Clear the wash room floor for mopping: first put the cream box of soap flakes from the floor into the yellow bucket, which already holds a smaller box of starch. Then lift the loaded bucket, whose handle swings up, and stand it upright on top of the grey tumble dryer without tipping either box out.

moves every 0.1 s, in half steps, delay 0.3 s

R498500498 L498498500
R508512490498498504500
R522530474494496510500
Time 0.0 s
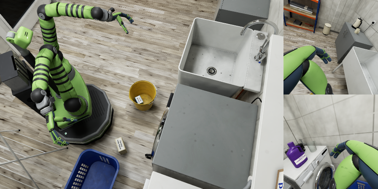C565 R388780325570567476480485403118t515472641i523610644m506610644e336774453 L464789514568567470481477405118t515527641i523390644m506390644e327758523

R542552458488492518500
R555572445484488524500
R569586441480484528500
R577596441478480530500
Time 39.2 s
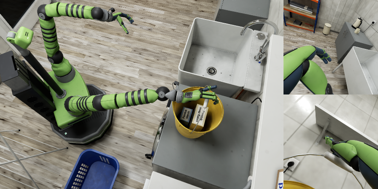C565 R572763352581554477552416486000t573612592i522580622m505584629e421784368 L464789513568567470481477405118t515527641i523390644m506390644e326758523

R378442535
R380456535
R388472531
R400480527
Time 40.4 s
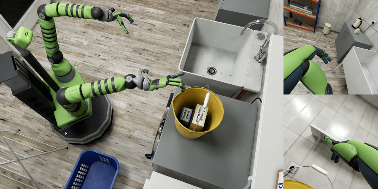C565 R532748363581553477551415486000t573612592i522580622m505584629e380762368 L464789514568567470481477405118t515527641i523390644m506390644e326758523

hold
R496496500
R494494502
hold
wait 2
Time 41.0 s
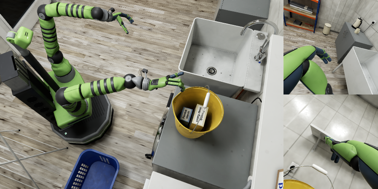C565 R532748363581554477552416486000t573612592i522580622m505584629e380762368 L464789514568567470481477405118t515527641i523390644m506390644e326758523

R496496502
hold
hold
hold
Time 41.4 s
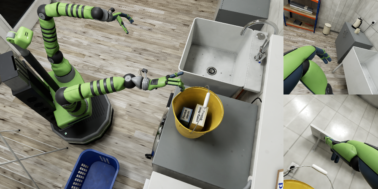C565 R532748363581554477552416486000t573612592i522580622m505584629e380762368 L464789514568567470481477405118t515527641i523390644m506390644e326758523

hold
hold
hold
hold
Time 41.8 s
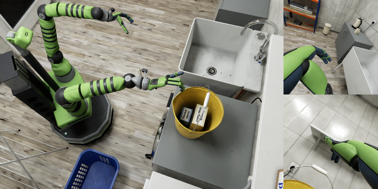C565 R532747363581554477552416486000t573612592i522580622m505584629e380762368 L464789514568567470481477405118t515527641i523390644m506390644e326758523

done
